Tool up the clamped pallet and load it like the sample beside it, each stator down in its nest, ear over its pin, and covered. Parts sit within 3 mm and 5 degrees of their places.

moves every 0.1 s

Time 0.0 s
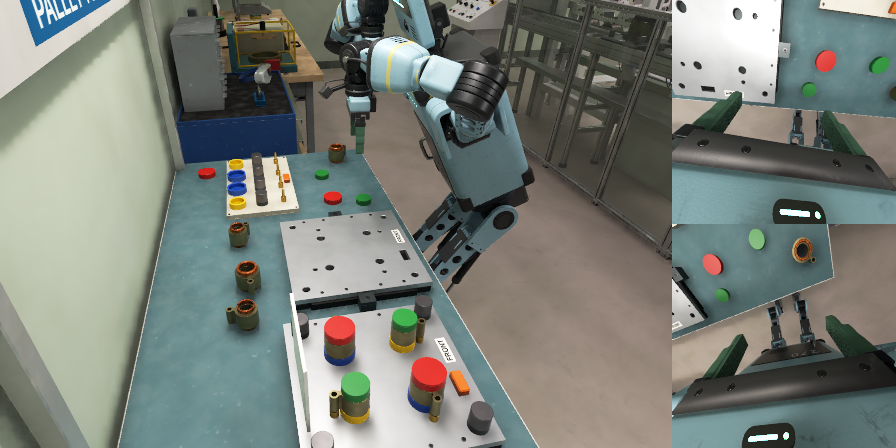C533 R523598604500600499493501600110e501579669 L511616524500600500493500600110e567567472

hold
R500501500 L500501500
Re500498502 L500502500e500495500
R500501500e500495503 Le500490500
Re501493504 Le500487500
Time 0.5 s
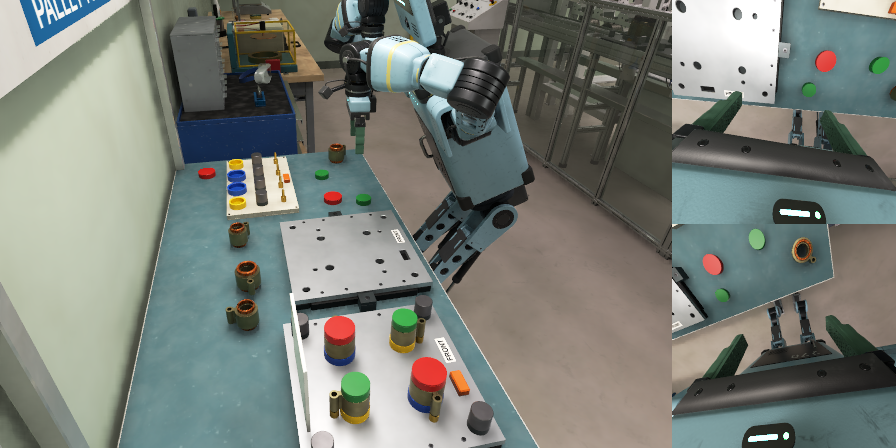C533 R523598604500600499493501600110e501578670 L511616524500600500493500600110e567565472

Re501493505 L500501500e499487500
R500500500e502493505 L500500500e500487500
R500499500e502494503 L500499500e501489500
Le500494500
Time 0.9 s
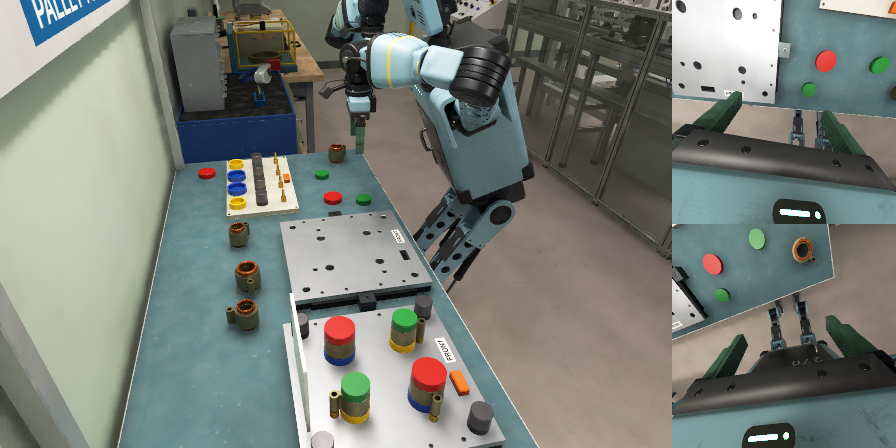C533 R523598604500600499493501600110e501575672 L511616524500600500493500600110e567559472

hold
hold
hold
hold
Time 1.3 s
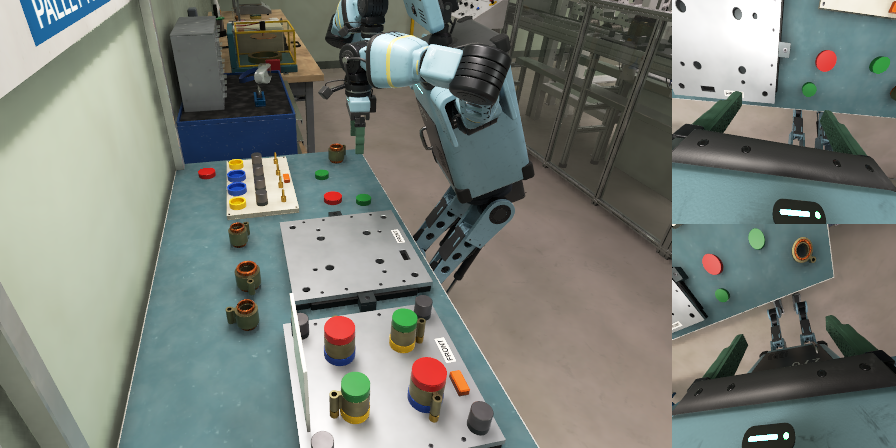C533 R523598604500600499493501600110e501575672 L511616524500600500493500600110e567559472

hold
B500501503
B501503511
B503505522
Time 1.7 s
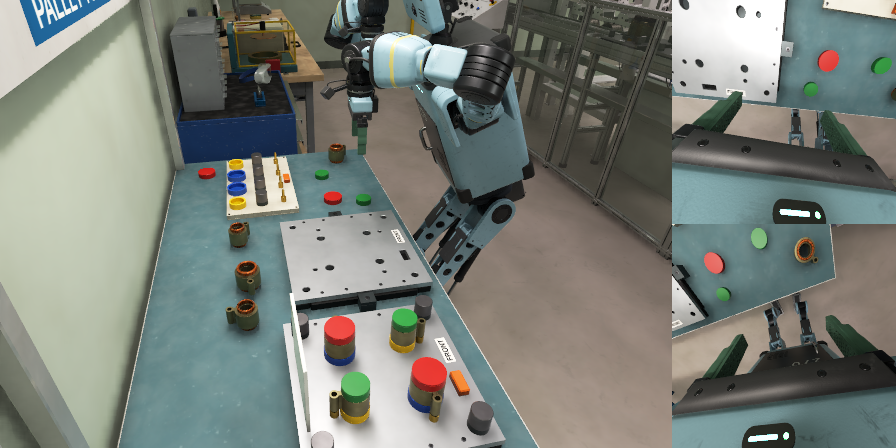C533 R523598602500600499491501600110e500575670 L512616522500600500491500600110e569559471

B505508533
B505511542
B506513550
B507514558
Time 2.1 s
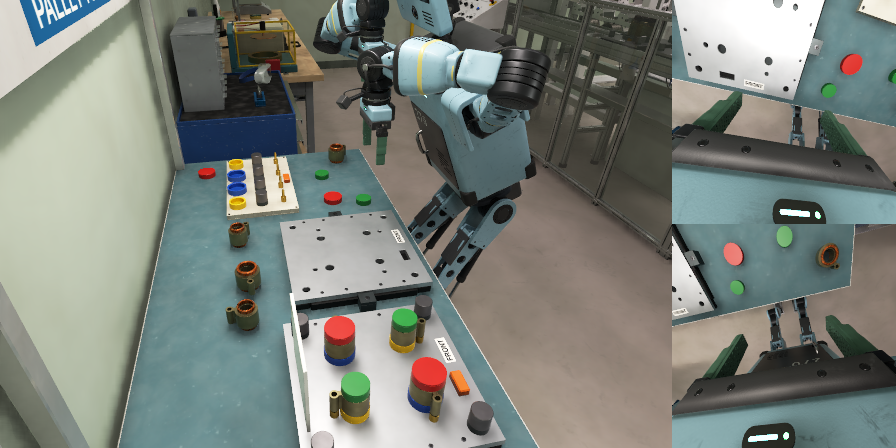C533 R522598589500600499480501598110e491575653 L520616508500600500480500598110e583559464

B508516565
L500500500 B508518571
B508519575
B509520577
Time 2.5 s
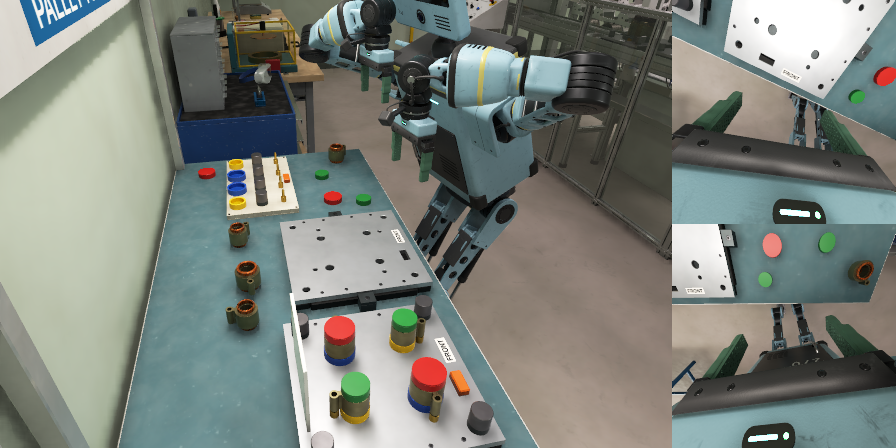C533 R525598562501600500457500590110e481575621 L543616483500600500457500590110e611559456

B509520578
B509520579
B509520578
B509519575
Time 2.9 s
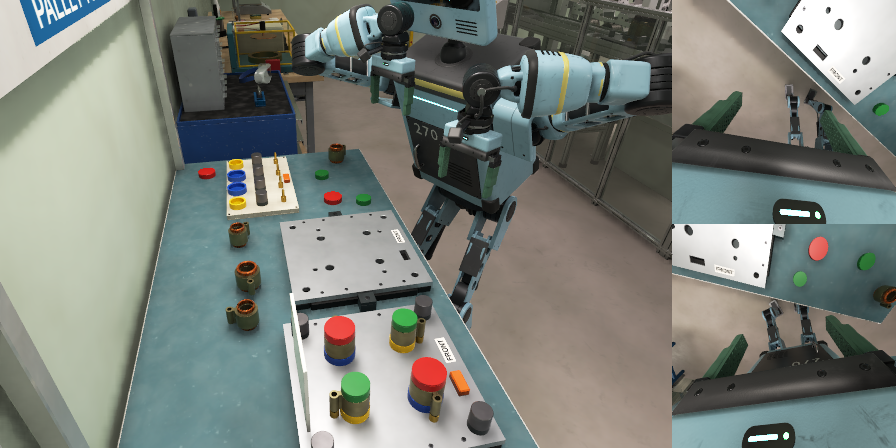C533 R534598537501600500437500577110e477575584 L570616464500600500437500577110e643559454

B508518571
B507516566
B507515560
B506513552
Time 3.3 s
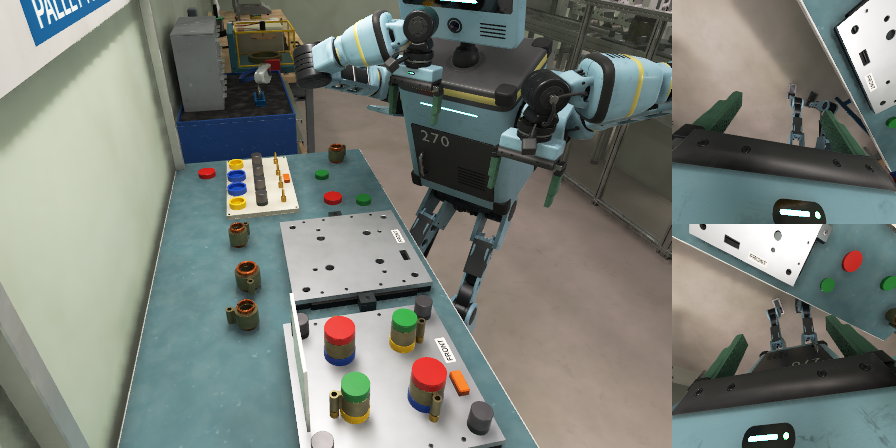C533 R546598518500600500423500564110e481575552 L596616454500600500423500564110e670559459

B505511543
B504508533
B503506524
B502503514
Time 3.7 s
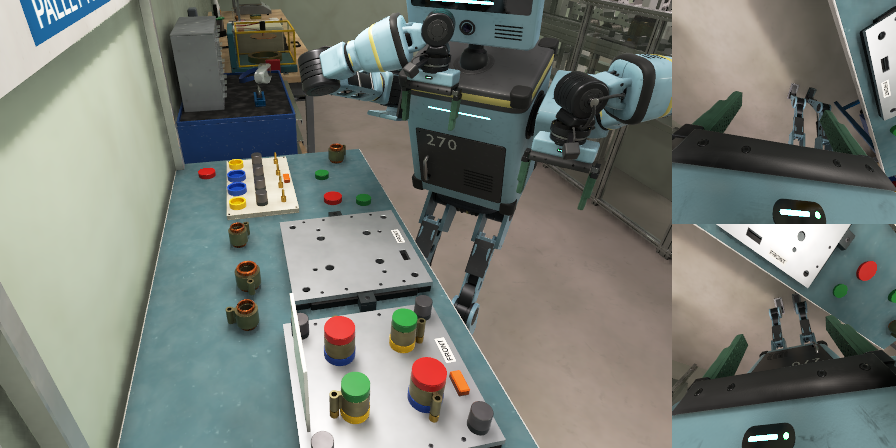C533 R553598510500600500417500556110e486574536 L608616451500600500417500556110e684559463

hold
hold
R492500503500501500460e493495509 B500500500
R485500506500502500460e486488520
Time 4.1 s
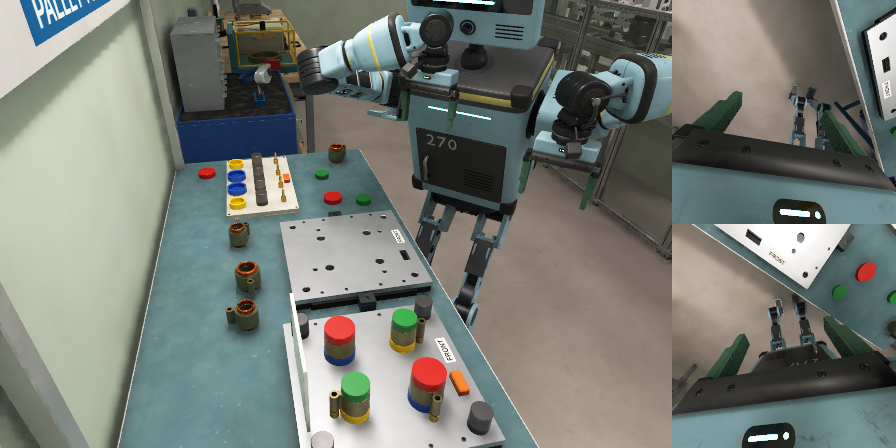C533 R551598511500600500418500557098e485574536 L609616451500600500417500556110e684559464

R475500509500504500460e477486532
R465500512500505500460e473488540
R453499516500505500460e470484555
R445500520500504500468e469486566
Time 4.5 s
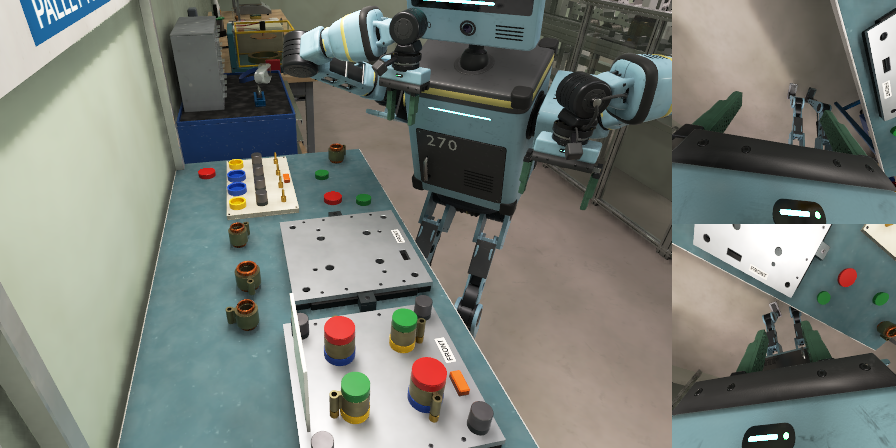C533 R537598516500600500421500562047e474567554 L609616451500600500417500556110e685559464

R443501522500504500500e472500561
R443504521501505500500e476510556
R443509519501505500500e481513554
R443512520500505500500e484520550
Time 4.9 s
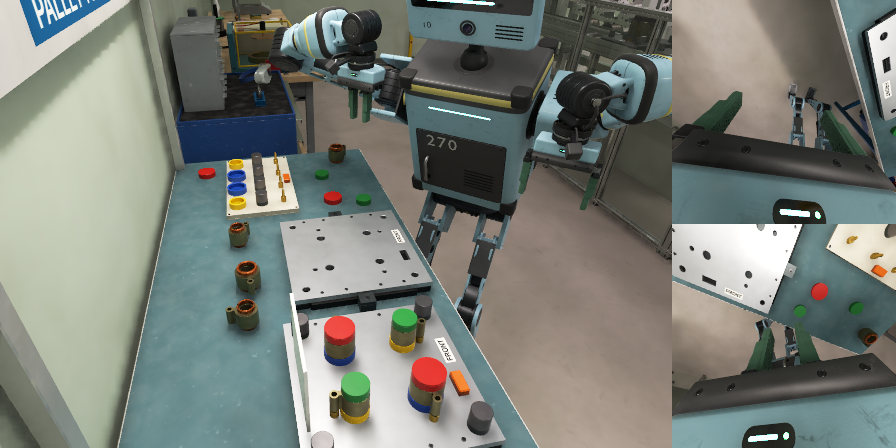C533 R508601526501600500426501568030e463570580 L609616451500600500417500556110e685559464

R444516520500505501500e486526546
R445520520500505501500e490528543
R447525518500504501500e493529540
R450529517500504501500e497526538
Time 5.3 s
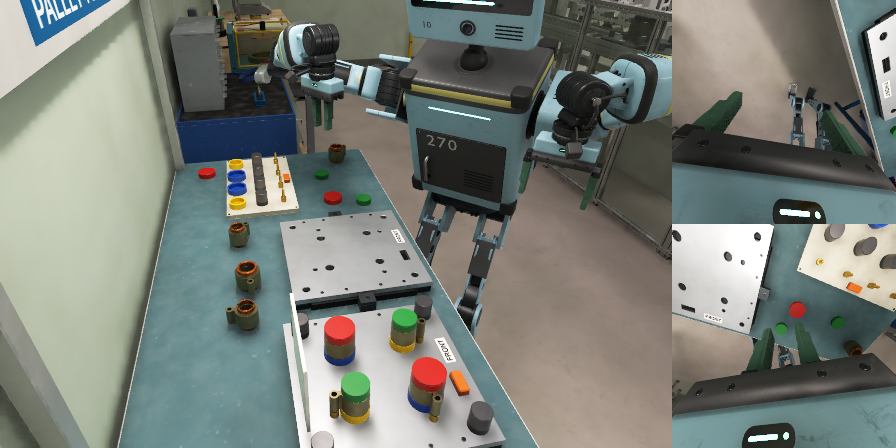C533 R485611535501600500431501572030e458582600 L609616451500600500417500556110e685559464

R452535517500505501500
R455539516500505500500
R460543514500505500500
R465547512500505501500
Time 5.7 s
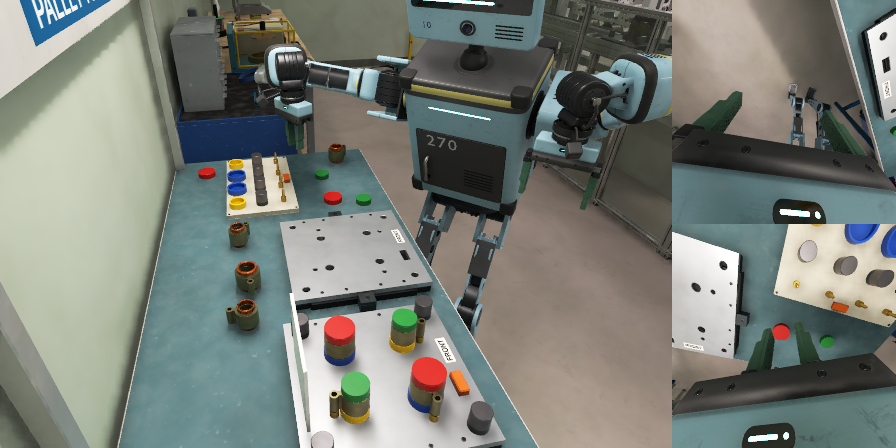C533 R466628542501600500437501578030e459593614 L609616451500600500417500556110e685559464

R471551509500504501500
R477553507500504501500
R485548505500505501500
R492540503500505500500
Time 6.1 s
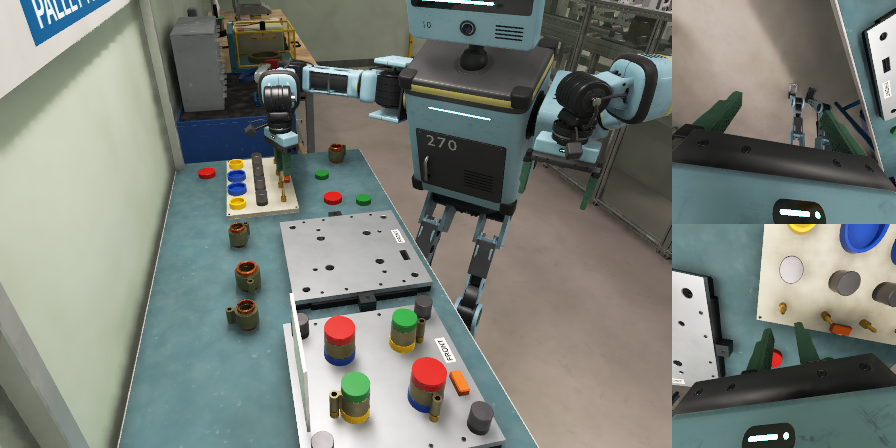C533 R457650545500600500442500582030e461599621 L609616451500600500417500556110e685559464

R497527501500504500500
R499517500500503501500
R500508500
hold
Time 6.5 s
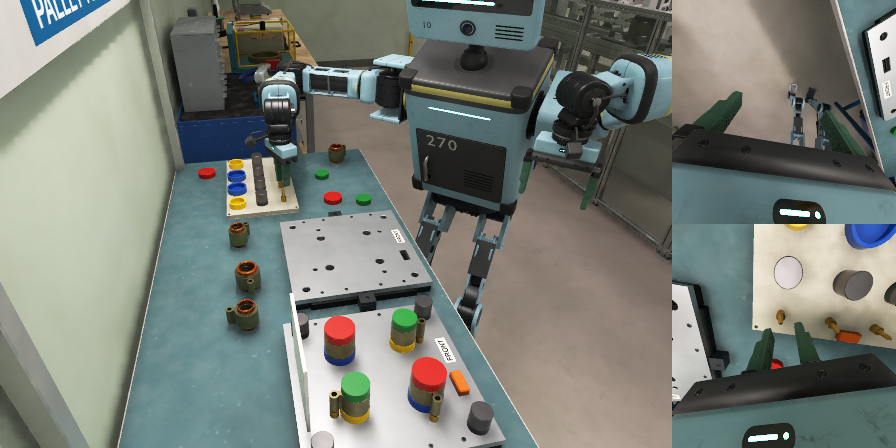C533 R457657545500600500445500584030e461601622 L609616451500600500417500556110e685559464

R500500500
hold
R500501499
R498506497
R497514495
R498522496
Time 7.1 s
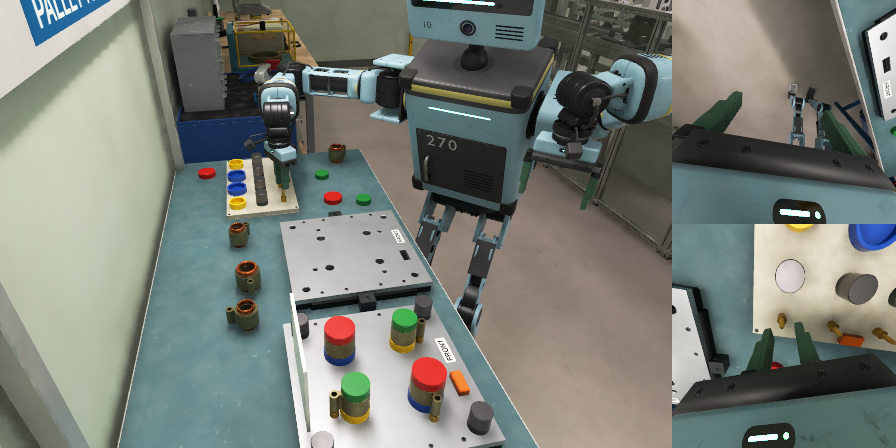C533 R456660544500600500445500584030e460602620 L609616451500600500417500556110e685559464

R500527499
R500525501
R500519500499500500500
R500510500
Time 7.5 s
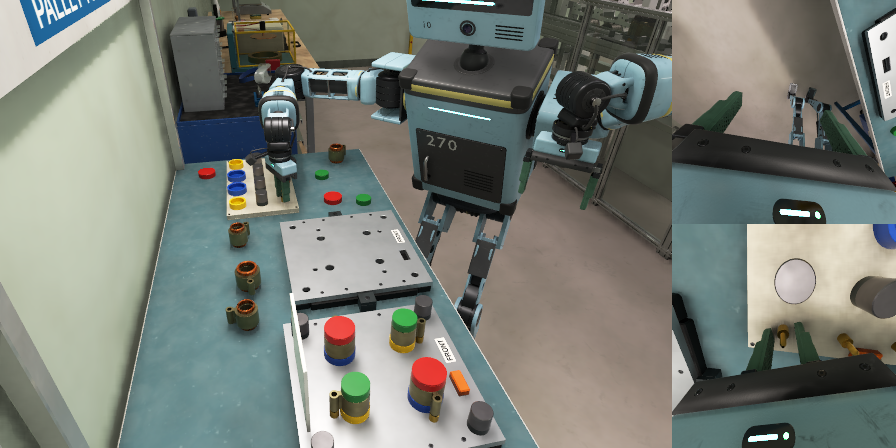C533 R456669543500600500445500584030e460604619 L609616451500600500417500556110e685559464

R500503500
hold
hold
R500500500500500500470
hold
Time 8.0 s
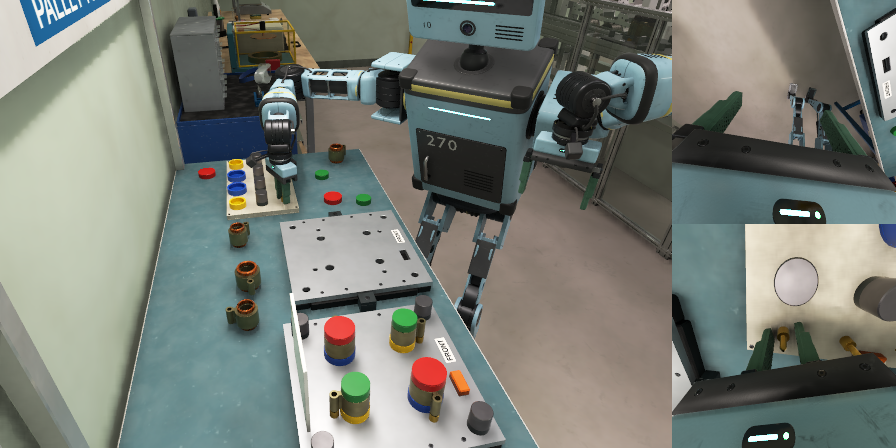C533 R456671543500600500445500584024e460604620 L609616451500600500417500556110e685559464

hold
hold
R500496500
R500490500
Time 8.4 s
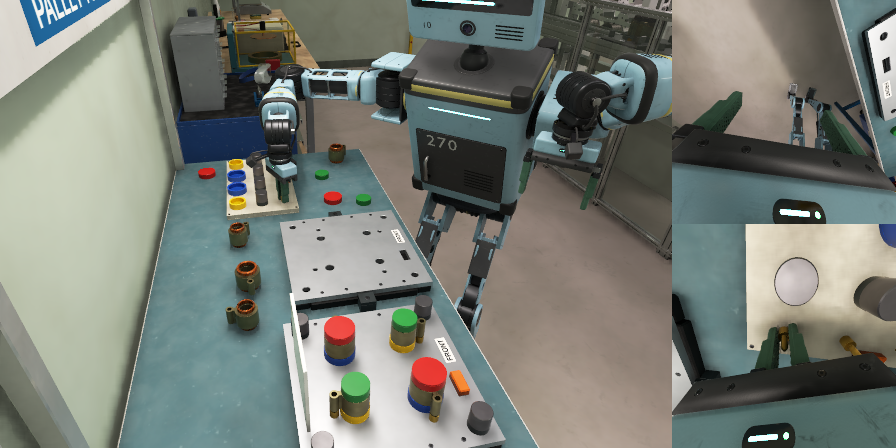C533 R456670543500600500445500584014e460604620 L609616451500600500417500556110e685559464

R501483495
R504478487e496491487
R508479473e493492475
R513484458e490495459
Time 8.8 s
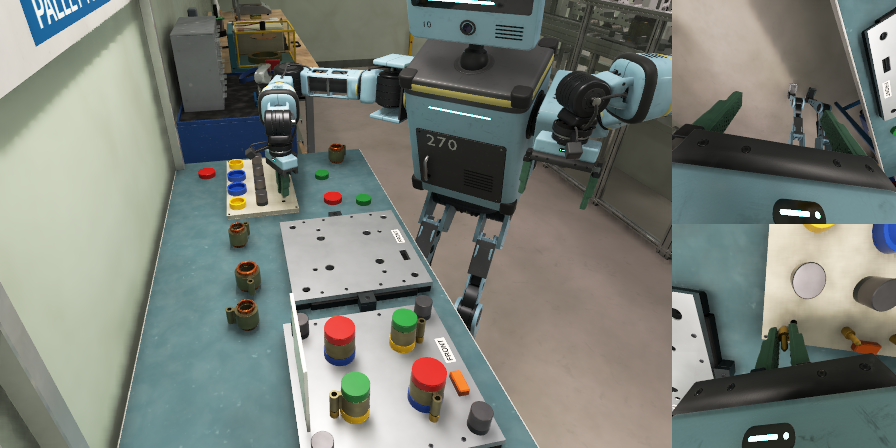C533 R457663539500600500445500584014e459601614 L609616452500600500417500556110e685559464

R517491449e491496447
R517494446e494497444
R517496445e498497445
R517500447e502500445
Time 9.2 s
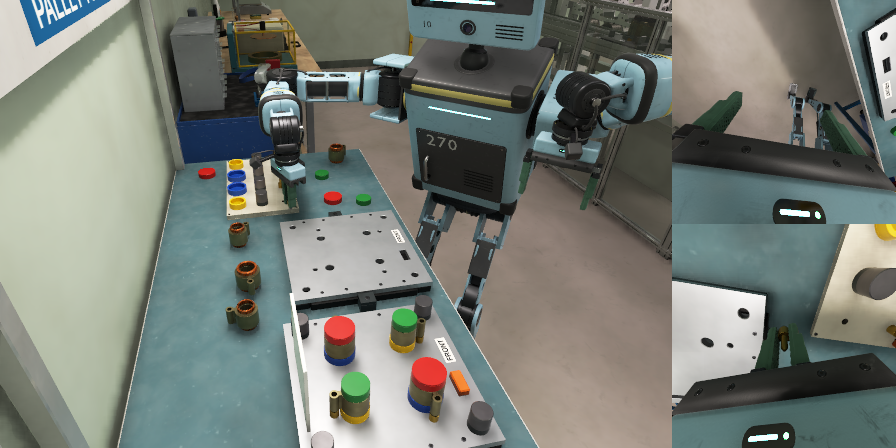C533 R464659517500600500445500584014e456600591 L609616451500600500417500556110e685559464

R517498445e507499443
R518500445e511499444
R518501445
R517500446
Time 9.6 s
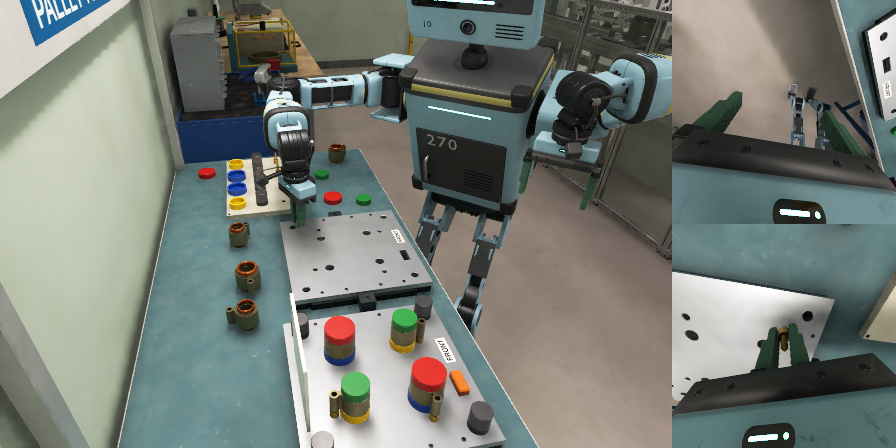C533 R473659490501600500445500584014e460600566 L609616451500600500417500556110e685559464

R516499446
R516500446
R515502451
R513503459
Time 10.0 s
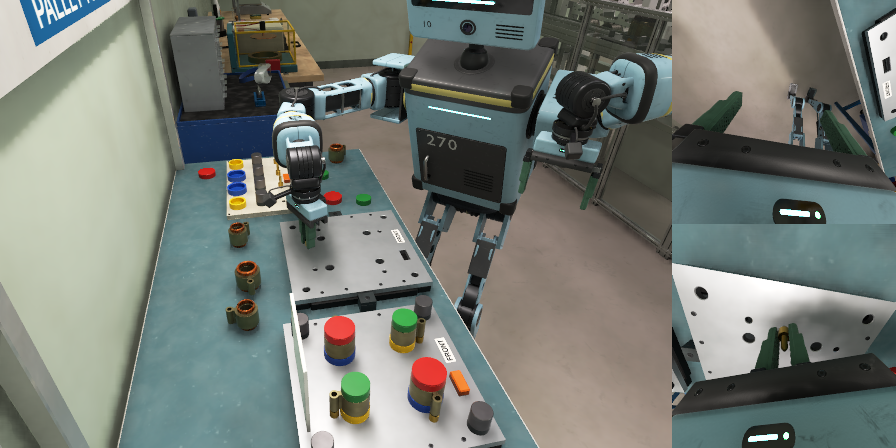C533 R480659467501600500445500584014e472601544 L609616451500600500417500556110e685559464

R509503470
R505503481499500501500
R502503490
hold
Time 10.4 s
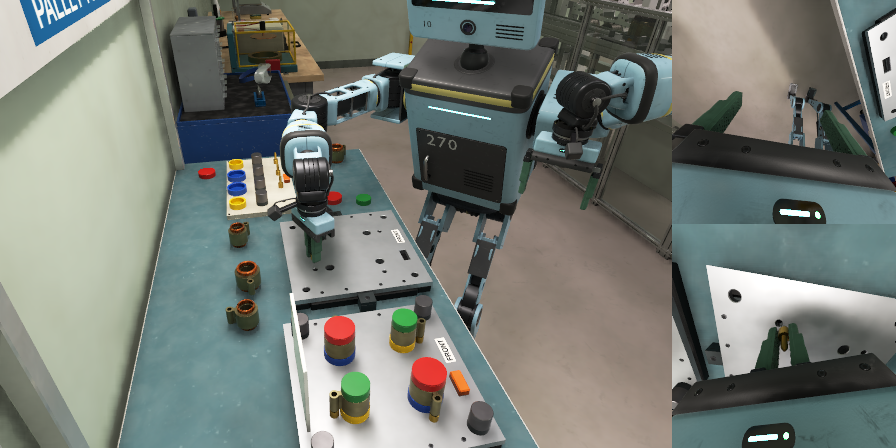C533 R483660458500600500445500584014e479602535 L609616451500600500417500556110e685559464

hold
hold
R500501499
R501502497
R502502495
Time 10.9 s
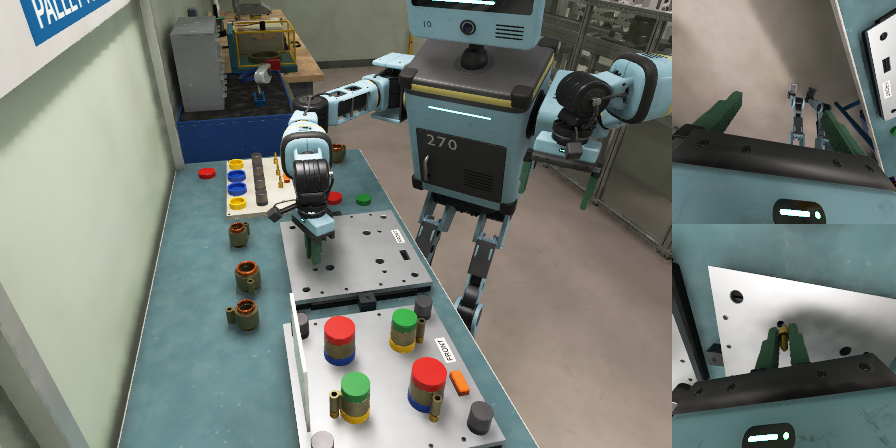C533 R483661457500600500445500584014e480602534 L609616451500600500417500556110e685559464

R501503496
R501504498
R500505500
R500505500
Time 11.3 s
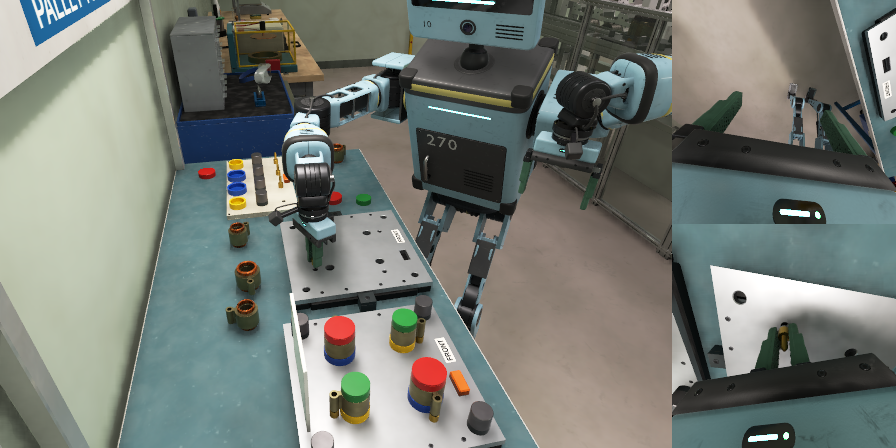C533 R484662456500600500445500584014e481603533 L609616451500600500417500556110e685559464

R500506500
R500505500
R500505500
R500505500
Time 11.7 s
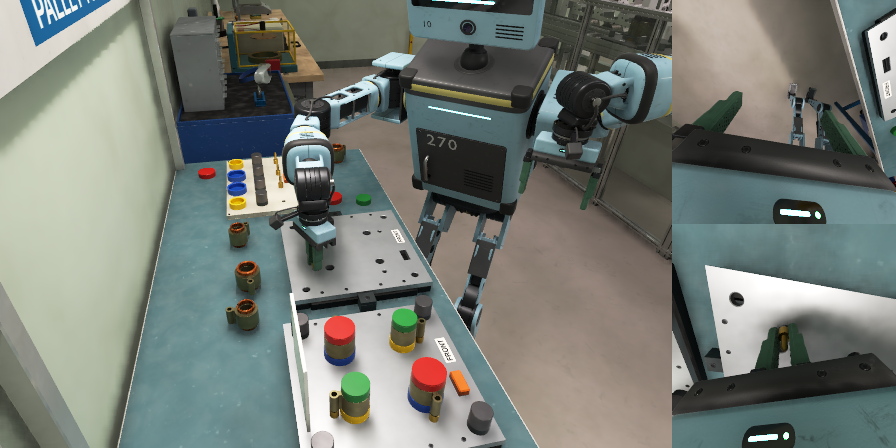C533 R484665456500600500445500584014e481604533 L609616451500600500417500556110e685559464

R500506500
R500505500
R500504500
hold
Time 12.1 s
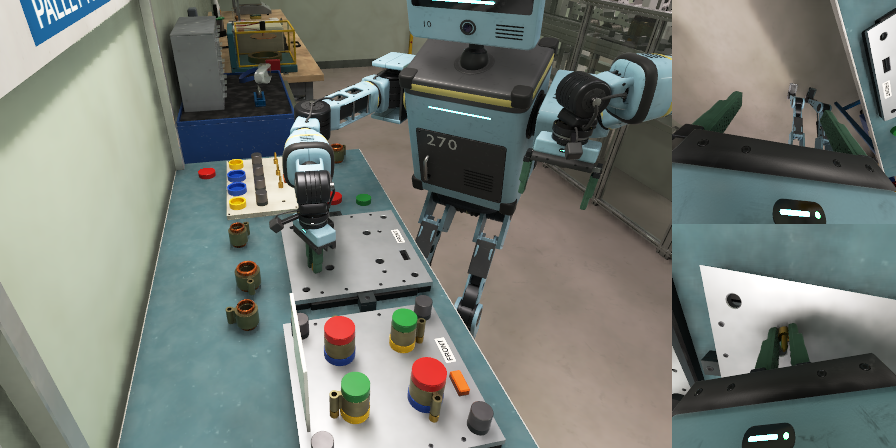C533 R484667456500600500445500584014e481605533 L609616451500600500417500556110e685559464

hold
R500501500500500500515
hold
hold
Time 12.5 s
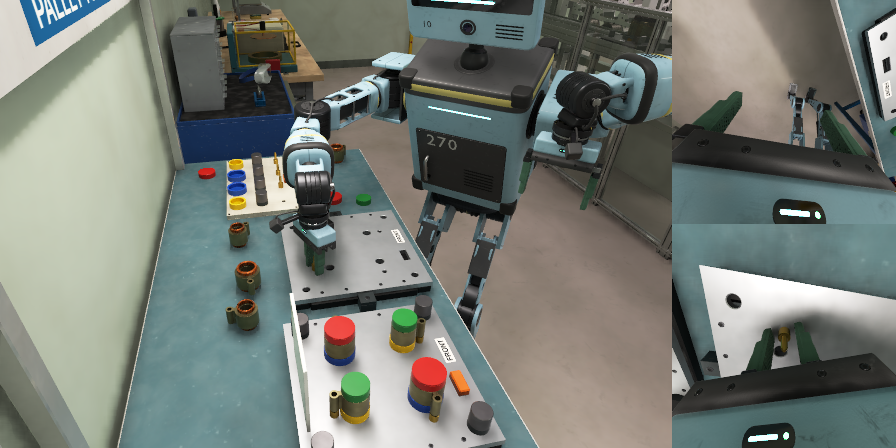C533 R484667456500600500445500584030e481605533 L609616451500600500417500556110e685559464

hold
R500500500
R500496500
R500489500
R500477500
R500467500
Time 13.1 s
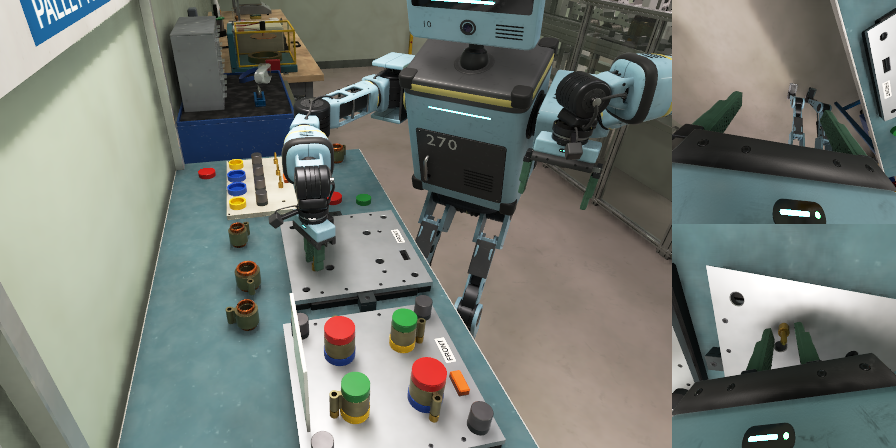C533 R483662456500600500445500584029e481603533 L609616451500600500417500556110e685559464

R497463510
R493467525501501500500
R487478541
R484490553500502499500e465491548
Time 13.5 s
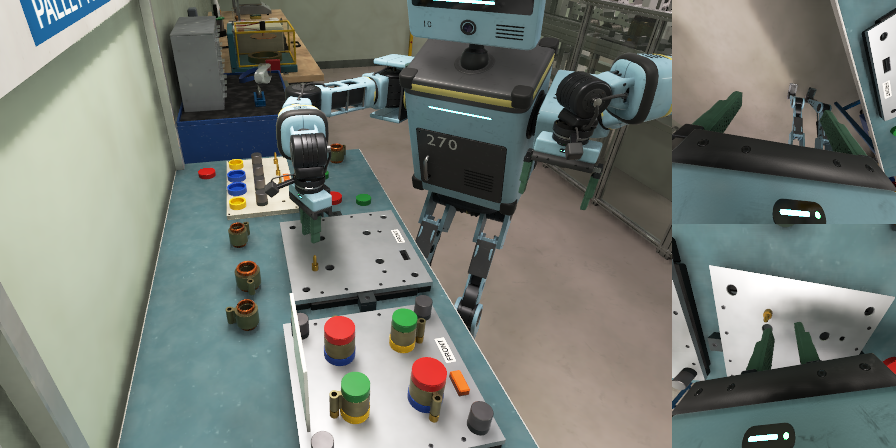C533 R481648466500600500446500584029e473596543 L609616451500600500417500556110e685559464

R482498559500502499500
R482500561501502499500
R483500560
R483500561500502500500
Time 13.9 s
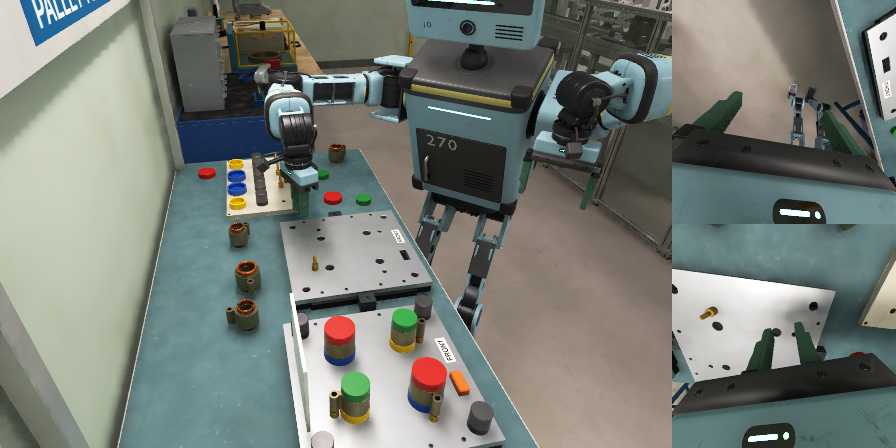C533 R473648492500600500448500586029e460595568 L609616451500600500417500556110e685559464

R482501560500502500500
R482501561501502499500
R483501560501502499500
R482501561
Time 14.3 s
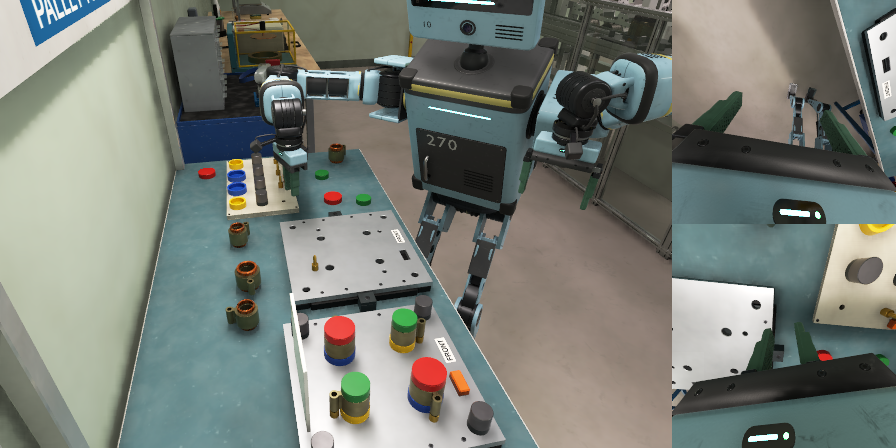C533 R465648518500600499451501587029e456597595 L609616451500600500417500556110e685559464

R482502560501502500500
R482503560
R483507559501502499500
R483511557
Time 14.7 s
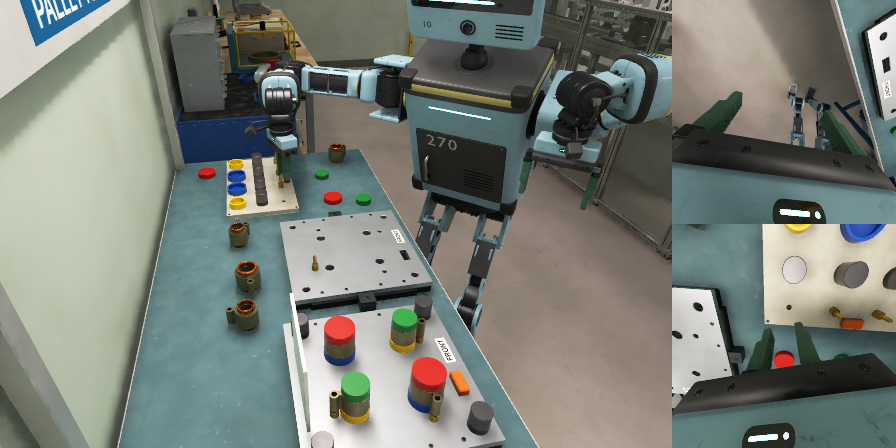C533 R458649541500600500453500588029e461600621 L609616451500600500417500556110e685559464

R485514550500502500500
R488516540500502500500
R493516527501502500500
R496514514
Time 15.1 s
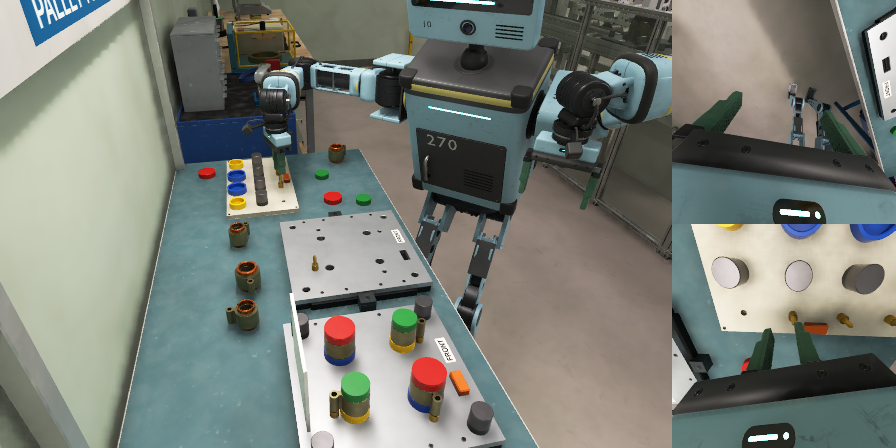C533 R452656562500600500456500590029e469602638 L609616452500600500417500556110e685559464

R498510505500501500500
hold
hold
R500500500
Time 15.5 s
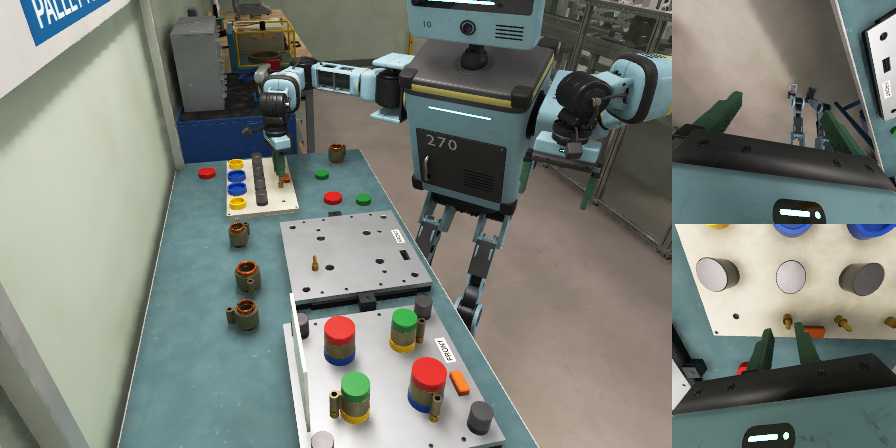C533 R452658564500600500457500590029e470602639 L609616451500600500417500556110e685559464

R499503503
R499508506
R499518505
R500526502
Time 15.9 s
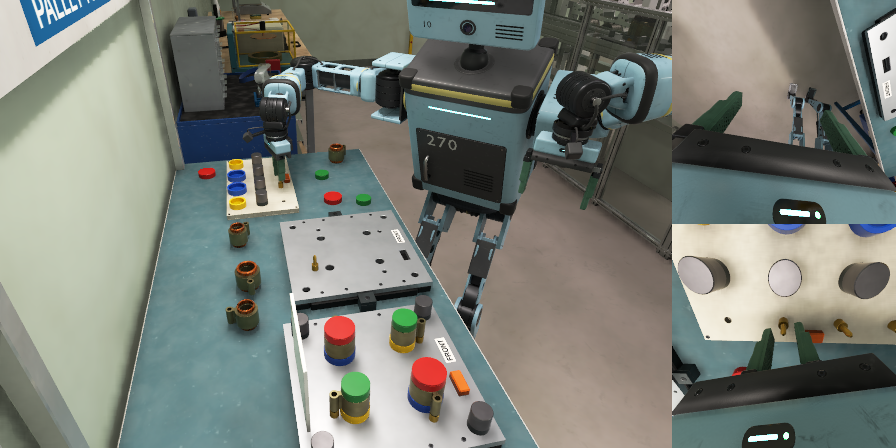C533 R451664566500600500457500590029e470602640 L609616451500600500417500556110e685559464

R500524500
R500519500
R500510500
hold
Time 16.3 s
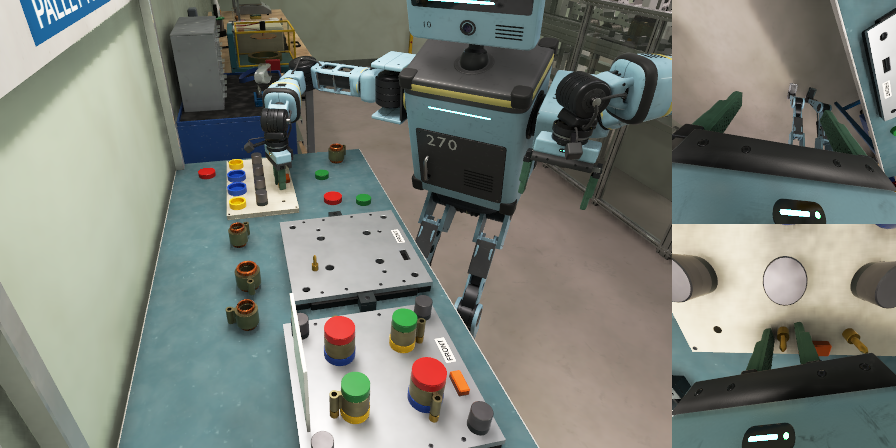C533 R451671566500600500457500590029e470602639 L609616451500600500417500556110e685559464

hold
R500500500500500500470
hold
hold
hold
